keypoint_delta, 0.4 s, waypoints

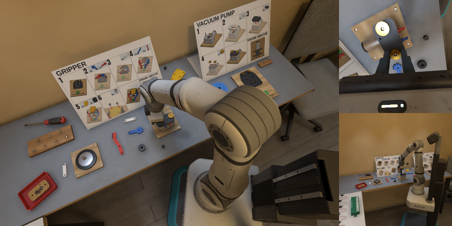R -73 759 369, 0 100 -1, 11 -1 -99, 24. Base. Camera 1651, -3 88 47, 100 3 0

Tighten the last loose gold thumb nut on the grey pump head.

R501500501499500512500500488 B500500500
